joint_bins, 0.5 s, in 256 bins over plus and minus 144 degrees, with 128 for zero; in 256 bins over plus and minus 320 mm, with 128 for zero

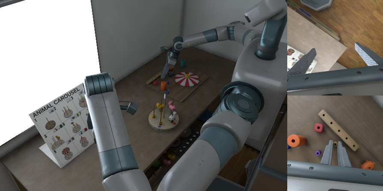R joints 57 63 -76 90 -105 54 0, 641 -439 798, 30 16 -94, 47 -88 0, 15. L joints 106 86 -79 125 107 -111 75, 384 480 1154, 0 0 -100, -55 83 0, 128. Torso joints 746. Base. Camera 19 877 1818, 39 -67 -63, -86 -50 -1

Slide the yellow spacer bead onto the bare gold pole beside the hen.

132 128 129 137 131 135 120 15 128 128 128 128 128 128 128 255 128 128 128 128
